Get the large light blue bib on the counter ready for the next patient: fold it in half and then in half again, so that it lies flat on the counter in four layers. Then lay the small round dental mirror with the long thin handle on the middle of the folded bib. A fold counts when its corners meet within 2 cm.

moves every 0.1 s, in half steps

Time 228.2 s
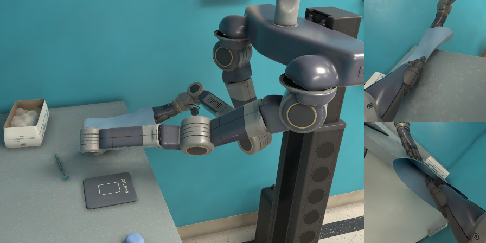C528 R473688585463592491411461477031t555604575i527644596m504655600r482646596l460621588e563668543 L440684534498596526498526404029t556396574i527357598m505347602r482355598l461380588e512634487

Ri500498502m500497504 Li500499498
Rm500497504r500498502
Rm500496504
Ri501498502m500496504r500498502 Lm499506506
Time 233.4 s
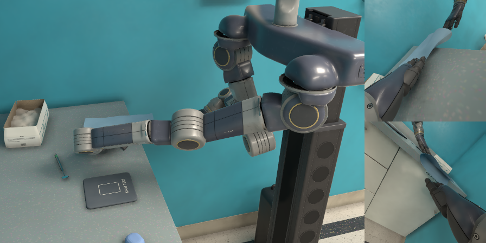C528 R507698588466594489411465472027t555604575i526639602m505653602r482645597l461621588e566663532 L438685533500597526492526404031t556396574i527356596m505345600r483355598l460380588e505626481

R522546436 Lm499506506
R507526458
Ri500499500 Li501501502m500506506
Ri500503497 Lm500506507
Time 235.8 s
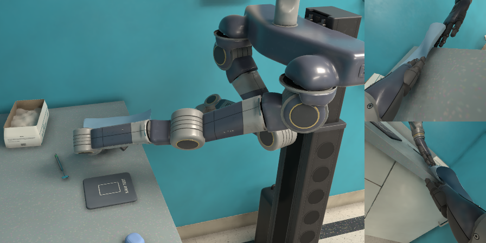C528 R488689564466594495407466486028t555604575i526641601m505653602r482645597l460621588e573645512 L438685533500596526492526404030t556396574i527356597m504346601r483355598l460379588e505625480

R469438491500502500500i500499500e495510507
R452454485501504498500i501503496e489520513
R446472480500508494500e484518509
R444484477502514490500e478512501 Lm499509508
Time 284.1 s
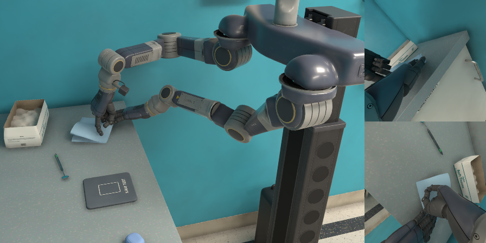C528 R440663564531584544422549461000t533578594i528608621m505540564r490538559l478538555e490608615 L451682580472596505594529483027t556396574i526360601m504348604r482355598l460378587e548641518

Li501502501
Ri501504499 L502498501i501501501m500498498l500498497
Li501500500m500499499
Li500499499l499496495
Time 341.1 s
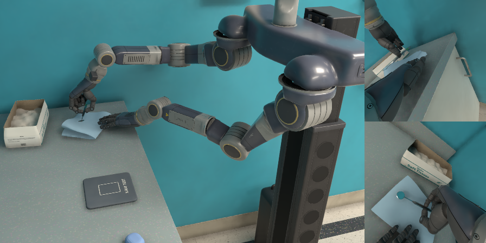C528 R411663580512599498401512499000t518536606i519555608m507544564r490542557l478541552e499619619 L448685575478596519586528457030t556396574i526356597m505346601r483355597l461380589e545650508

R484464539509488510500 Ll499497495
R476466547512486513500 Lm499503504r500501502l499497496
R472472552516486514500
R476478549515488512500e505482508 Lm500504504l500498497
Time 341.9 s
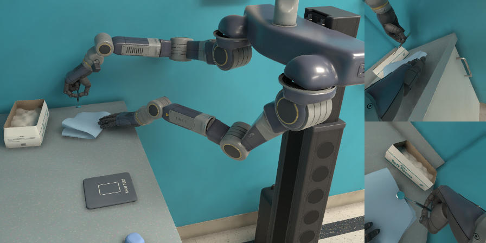C528 R402655596498599514401500485000t518536606i519555608m507544564r490542557l478541552e501615622 L448684575478596519586529457030t556396574i526356597m504346601r482355598l461380588e545650508

hold
R504500495 Lm500504504
R510504485497504497500
R516510474491506495500
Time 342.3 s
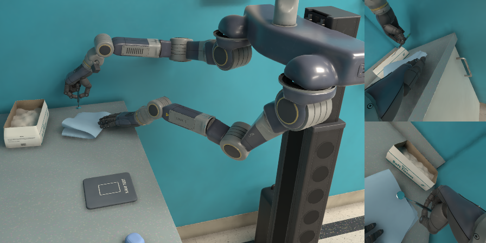C528 R403656594500599512401501487000t518536606i519555608m507544564r490542557l478541552e501615622 L448684575478596519586529457030t556396574i526356597m504347602r482355598l461379588e545650508

R522514459486510493500 Lr500501501
R527520450482512491500
R528528447483514489500
R527536450485514490500e501522492
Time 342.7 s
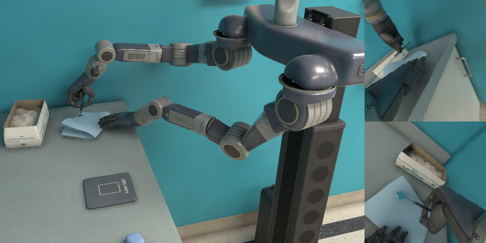C528 R409662583507600499400507496000t518536606i519555608m507544564r490542557l478541552e500619620 L448684575478596519586529457030t556396574i526356597m504347601r482355598l461379588e545650508

R519544466489508494500e504520495
R510548485 Lm500504505
R504542495
R503534499502500501500 Lm500504505
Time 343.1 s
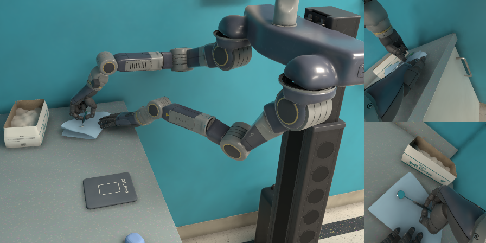C528 R410671579509600496400509498000t518536606i519555608m507544564r490542557l478541552e501624619 L448684575478596519586529457030t556396574i526356597m504346602r482355598l461379588e545650508

R503526499504500501500
R503520499
R503510499502500501500
Ll500501501
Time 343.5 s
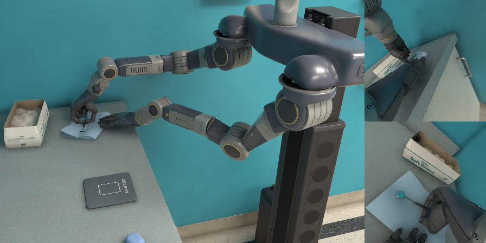C528 R410675579508600497400508499000t518536606i519555608m507544564r490542557l478541552e502626618 L448684575478596519586529457030t556396574i526356597m504346602r482355598l461379588e545650508

Ll499498497
hold
Lr500500501
L503498497
R503500499503500499500 L503494497
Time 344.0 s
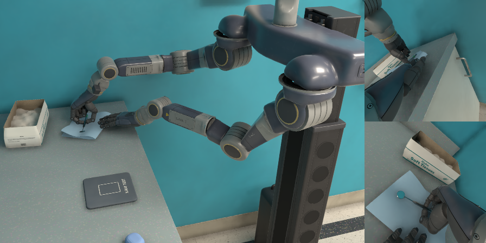C528 R410675579508600497400508499000t518536606i519555608m507544564r490542557l478541552e502626618 L448684575478596519586528457030t556396574i526356597m505347602r482355598l460379588e545650508

R503500499504500500500 L503488499r500499499
L504482501r500498497
R503500499504500500500 L505478504500500500500
L508478507m500498498
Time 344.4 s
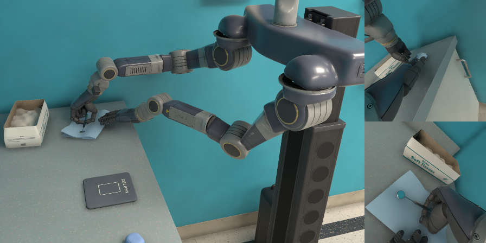C528 R410675579509600501400509499000t518536606i519555608m507544564r490542557l478541552e501626618 L449681576478596519586528457028t556396574i526356597m504350606r482356599l460379588e545649509

L510476512m500497496r500499498
L510474519r500499498
L510476525r500499498
L512478532m500499499
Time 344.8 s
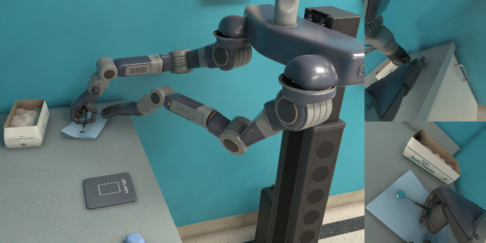C528 R410675579509600501400509499000t518536606i519555608m507544564r490542557l478541552e501626618 L451676581479596518586527457030t556396574i526356597m504347602r483358601l460379588e545647511

L508484531
L504488525
R501500498 L501494513
hold
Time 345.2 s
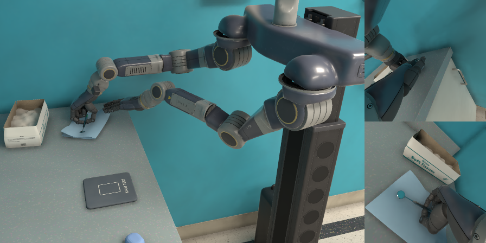C528 R410675579509600501400509499000t518535606i519554608m507544564r490542557l478541552e501626618 L451674586479596518586527457030t556396574i526356597m504347602r483358601l460379588e543643514

Ll500501501
Ll500498497
L503500499
L500508504497500501500
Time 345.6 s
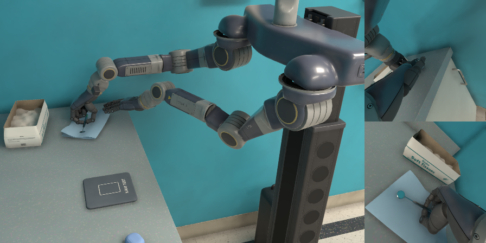C528 R410675579509600501400509499000t518535606i519554608m507544564r490542557l478541552e501626618 L451674586478596518586528457030t556396574i526356597m504347602r483358601l461380589e543643513

L497516508494498504500
L496518505
L499520502
L498520499500500500500
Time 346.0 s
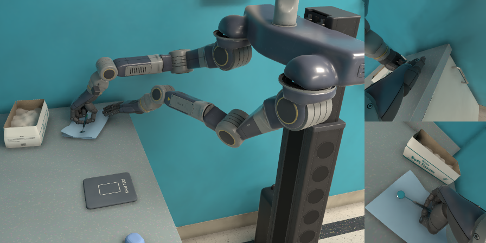C528 R410675579509600501400509499000t518535606i519554607m507544564r490542557l478541552e501626618 L450679587477596516586528457030t556396574i526356597m504347602r483358601l461379588e542642514

L498520499
L498518499
L498516499
L501514498
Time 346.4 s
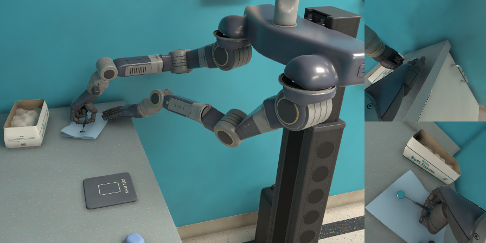C528 R410675579509600501400509499000t518535606i519554608m507544564r490542557l478541552e501626618 L449683587477596516586528457030t556396574i526356597m504347602r483358601l461379588e540642513

L501510498
L503508499r499497496
L503506499r499497496
L503506497r499497495
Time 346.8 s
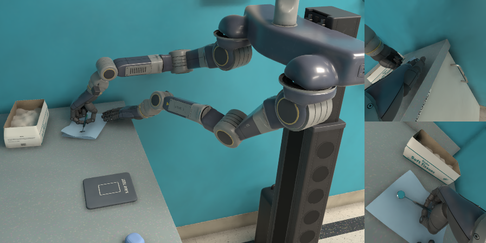C528 R410675579509600501400509499000t518535606i519554608m507544564r490542557l478541552e501626618 L449684587476596516586529457030t556396574i526356597m504346601r483356598l461379588e540642513

Lr499497495
hold
Lm500501502r499498495
Lm500502502r499498495
R503494499497500501500 L503496499r499497493l500501501
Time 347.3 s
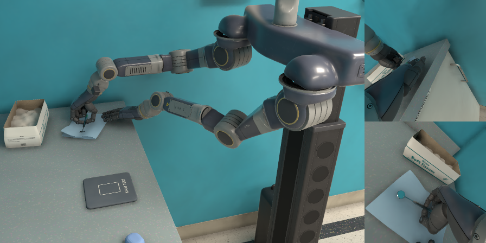C528 R410675579509600501400509499000t518535606i519554608m507544564r490542557l478541552e501626618 L449685587476596516586529457031t556396574i526356597m504345600r483354597l461379588e540642513

R503490499496500500500 L503490499m500503503r498496492l499498497
R503486499494500500500 L503484499r499499497
R503482499494500500500 L503482497r500502503
R503482499496500500500 L505482498r501502504
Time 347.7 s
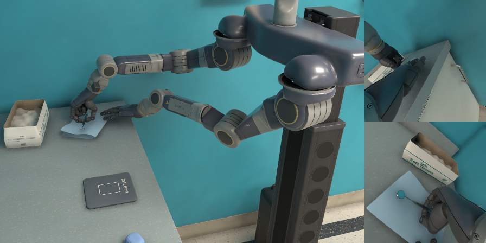C528 R410673579509600497400509498000t518535606i519555608m507544564r490542557l478541552e501626619 L449682587477596516586528457030t556396574i526356597m505348603r481352592l460380588e540642513

R503484499496500500500 L505486498m500499499r501502504
R502490501 L504494501r501502503
R503496503 L503502503
R502498505 L503506503
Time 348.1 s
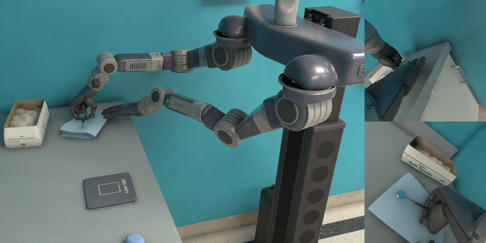C528 R410671580509599495400509498000t518535606i519555608m507544564r490542557l478541552e502625619 L449681588477596516586528457030t556396574i526356597m505347602r482355597l460379588e541642513

R505498504 L501506503
R505498504 L501506503
R503498503 L503508503
L503506503
